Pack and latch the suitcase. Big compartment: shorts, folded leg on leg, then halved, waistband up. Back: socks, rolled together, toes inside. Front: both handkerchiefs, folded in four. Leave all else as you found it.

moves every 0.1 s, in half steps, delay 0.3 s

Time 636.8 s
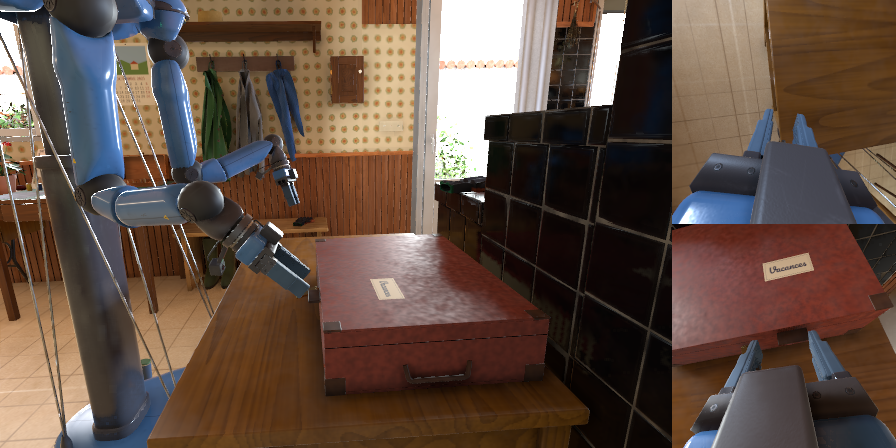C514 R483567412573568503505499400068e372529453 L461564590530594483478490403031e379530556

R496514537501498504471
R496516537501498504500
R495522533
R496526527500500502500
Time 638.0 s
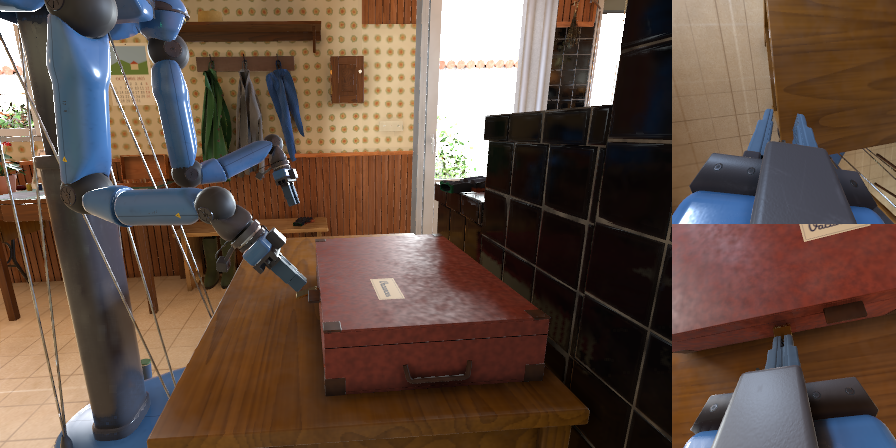C514 R480576428568574503505499400003e364528452 L461564590530594483478490403031e379530556

R500508498500500498500
R502510500
R502510500500500498500
R502508500499500496500
R500510500
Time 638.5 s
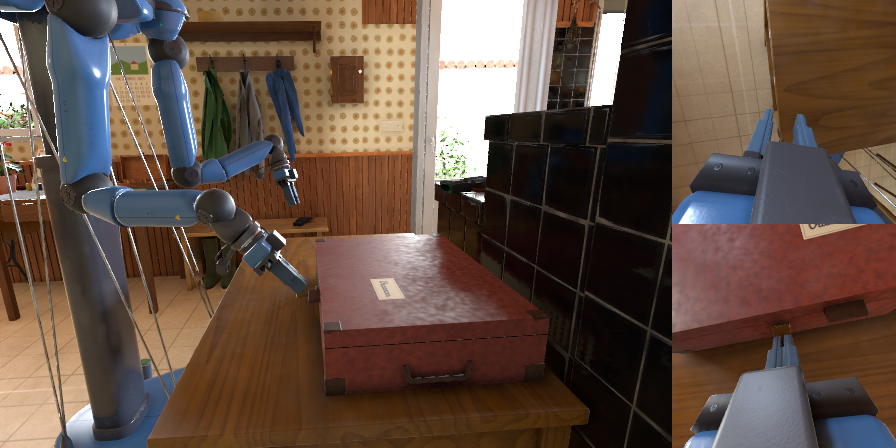C514 R480577428568573503505499400003e364528452 L461564590530594483478490403031e379530556

R500510500500500498500
R500510500500500498500
R500512500
R500512500
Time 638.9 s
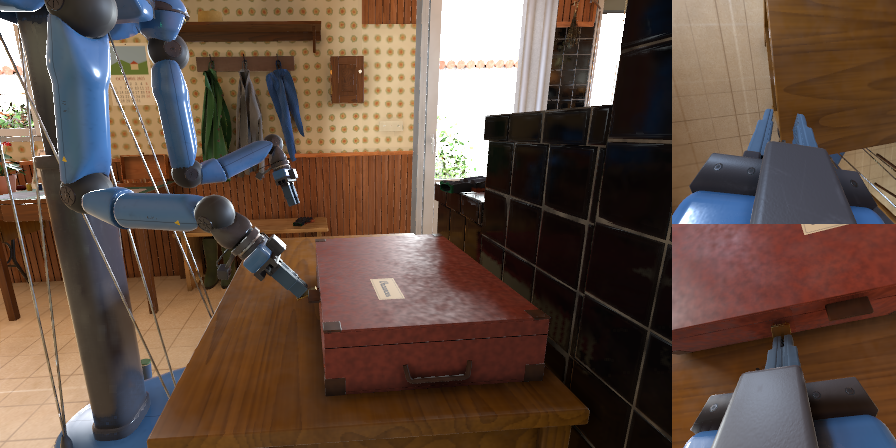C514 R481579428570572503505499400003e364528452 L461564590530594483478490403031e379530556

R500510500
R498510500
R498510498
R498510498
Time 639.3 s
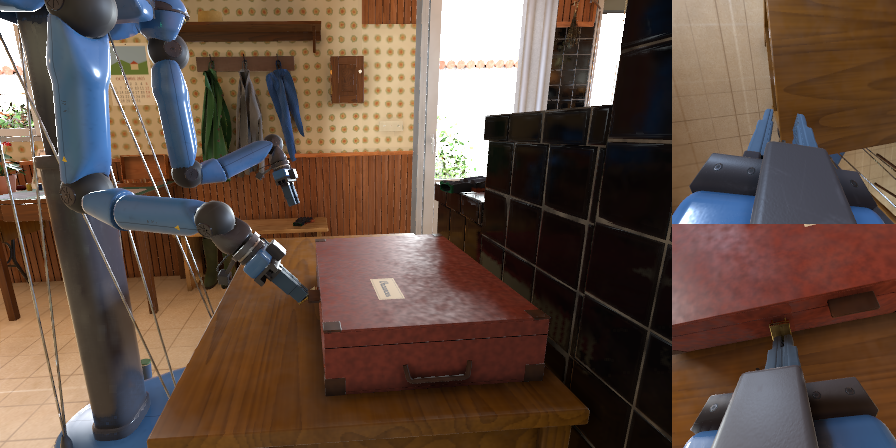C514 R481582428570571503505498400003e364528452 L461564590530594483478490403031e379530556

R498510500
R498512500
R498512500
R500510500
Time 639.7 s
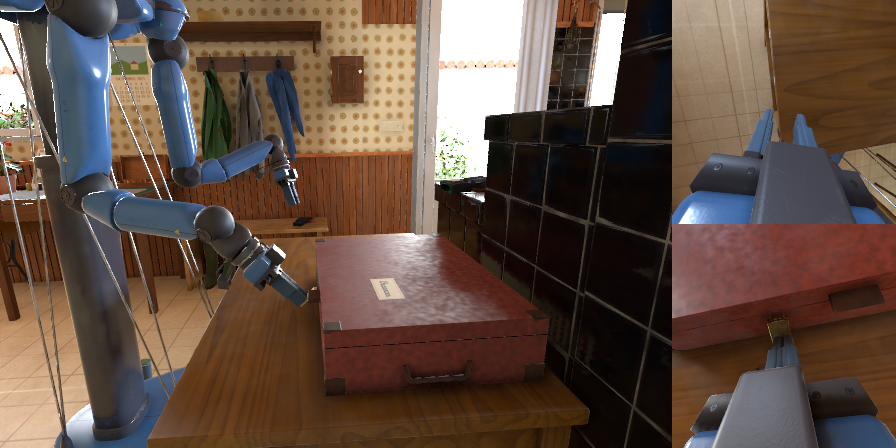C514 R480584428570571503505498400003e364528452 L461564590530594483478490403031e379530556

R500510500
R500512500
R502510500
R504508501
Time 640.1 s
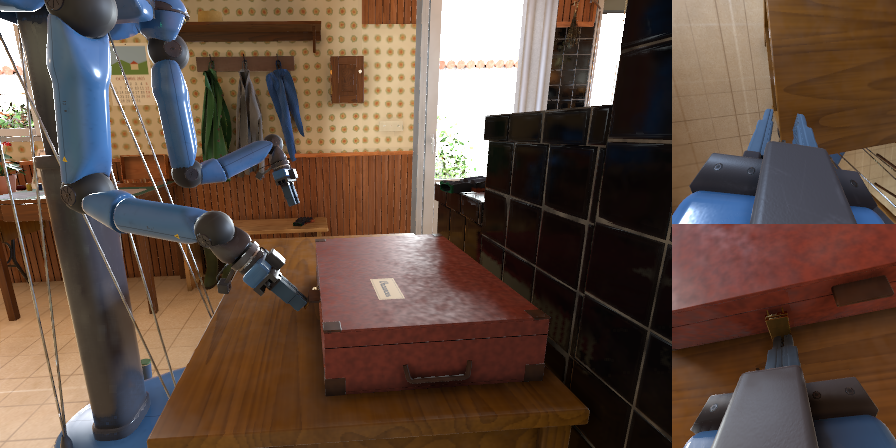C514 R480587428570571503505498400003e364528452 L461564590530594483478490403031e379530556

R506510501
R508508501
R508504501
R508504499
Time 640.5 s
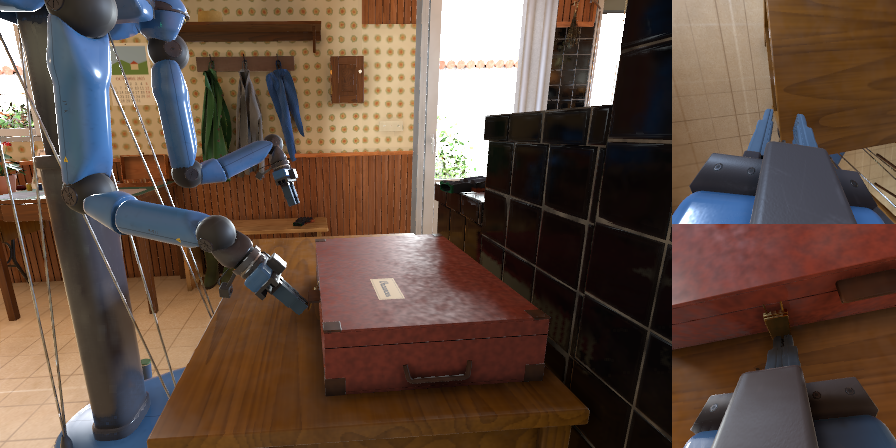C514 R481589428570571503505498400003e365528452 L461564590530594483478490403031e379530556

R508504499
R510500500
R510500500
R508500501
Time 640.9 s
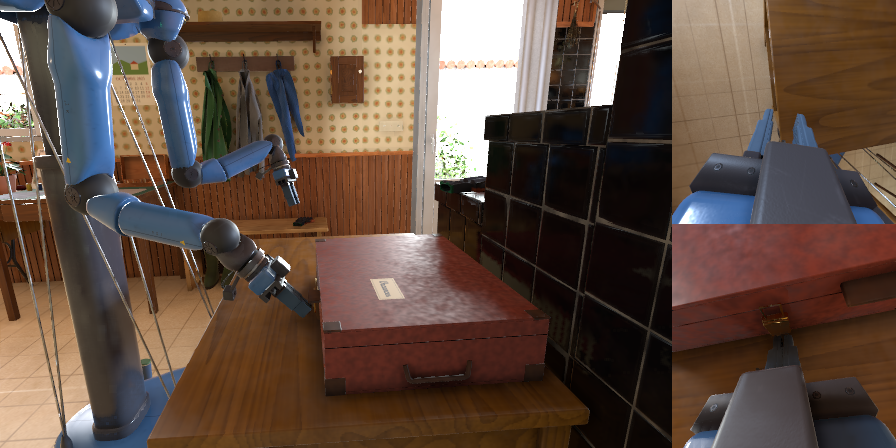C514 R483591428570571503505498400003e367528451 L461564590530594483478490403031e379530556

hold
hold
hold
hold
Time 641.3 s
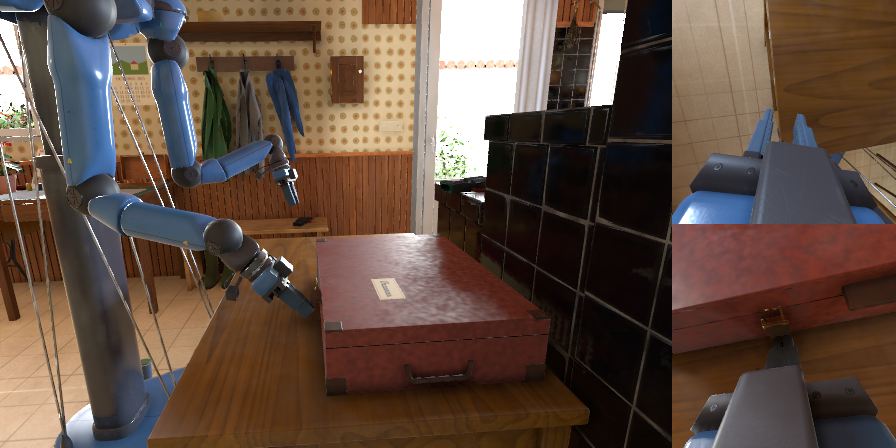C514 R484591428570571503505498400003e368529451 L460564590530594483478490403031e379530556

hold
R502496500500500500540 L500500500500500500540
R490492500501500504540 L496498501502498500540
R474484500501500508540 L494494501504496499540
R464470502500500514540 L492492499504496499540
R462456502499500520540 L488490498504496499539
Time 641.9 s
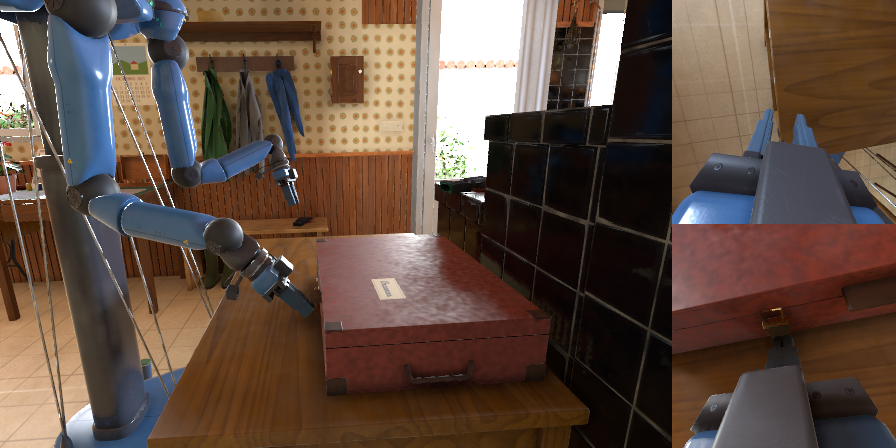C514 R484590428569572503505498400003e369529451 L460564590530594483478490403031e379530556

R462448506500500524540 L488488498504494499500
R464448505500500524540 L490488498504494499500
R465450507499500522529 L491490495504494499500
R461450510499500520500 L489492496504494499500
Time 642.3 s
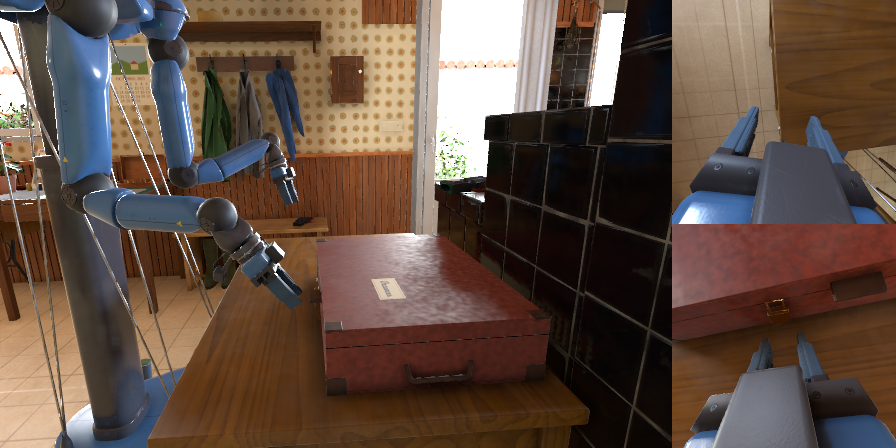C514 R476583429560580502505499400044e365528452 L458562590531594487481493402077e377530555

R457452513499500518500 L488492498504494499500
R456454515500500516500 L488490498504494499500
R455454513500500516500 L489490496504494499500
R457456513500500516500 L490490498504494499500
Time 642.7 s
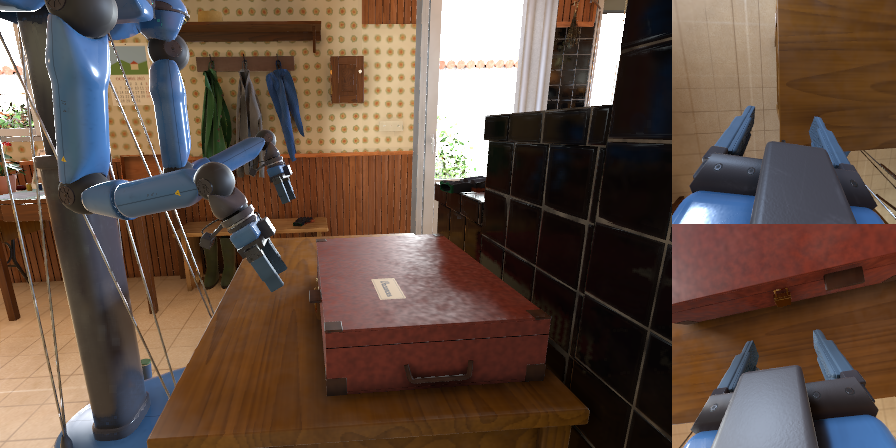C514 R468572430547588502505499400080e363528452 L456560589532594492486496401080e374530553

R467464509500500512500 L492492499504496499500
R477476508499500508500 L496496499502498500500
R488488504 L498498498
R496496501500500502500
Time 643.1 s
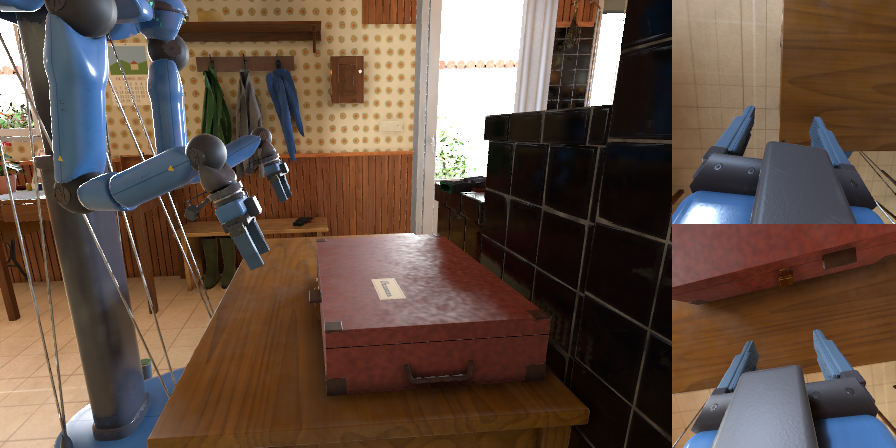C514 R458562433537593501505499400080e361527452 L454558589533594496490499400080e371529551

R500500500
hold
hold
hold
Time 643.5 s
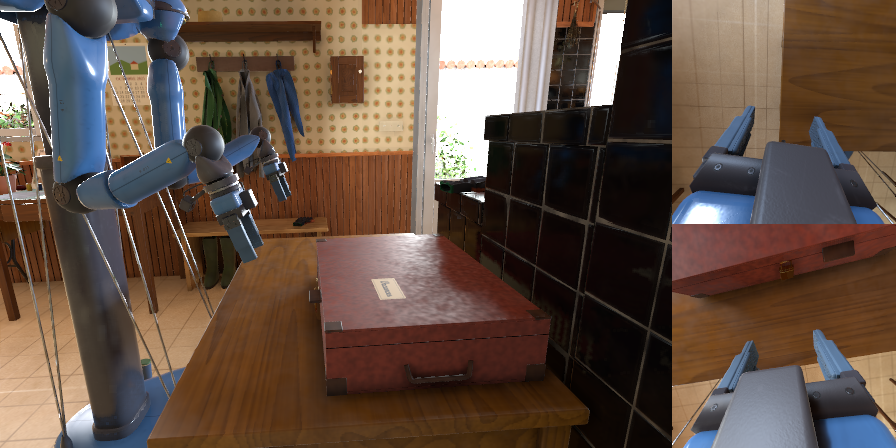C514 R456560434534594501505499400080e361527451 L453558588533594497491500400080e370529550

hold
L500500498
hold
hold
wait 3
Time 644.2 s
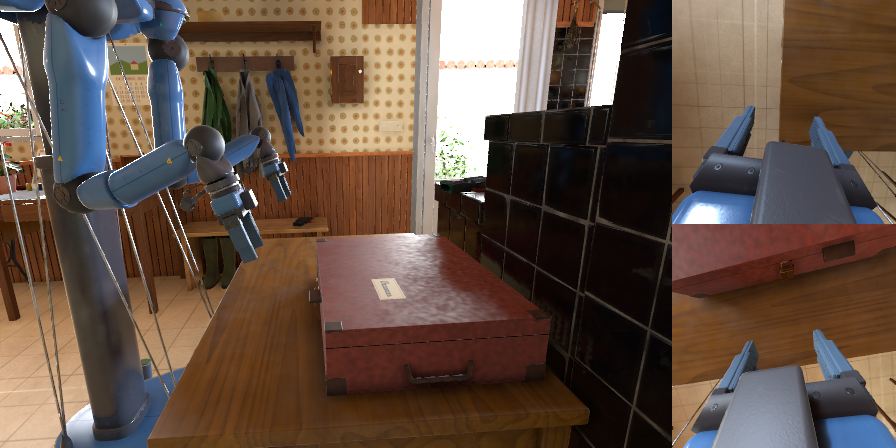C514 R456560434534594501505499400080e361527451 L453558588533594497491500400080e370529550

hold
hold
hold
hold
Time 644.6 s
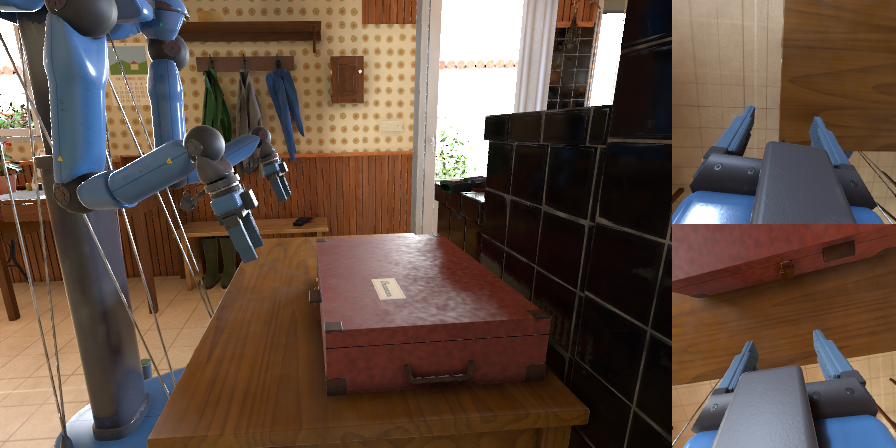C514 R456560434534594501505499400080e361527451 L453558588533594497491500400080e370529550

hold
hold
hold
hold
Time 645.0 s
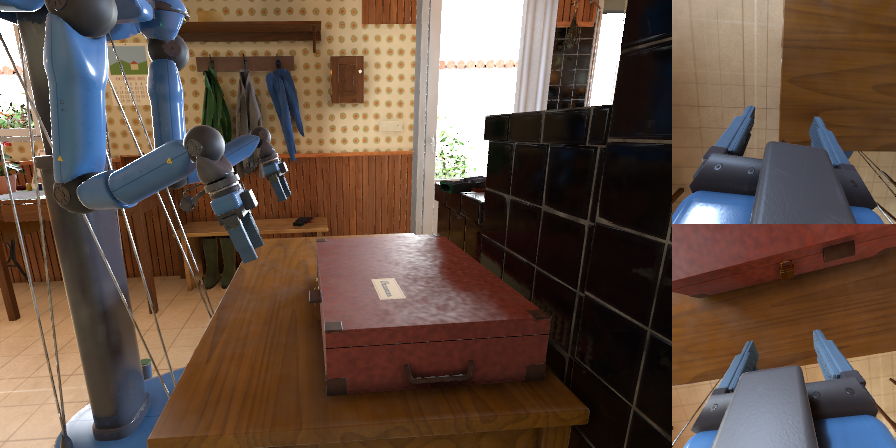C514 R456560434534594501505499400080e361527451 L453558588533594497491500400080e370529550

done
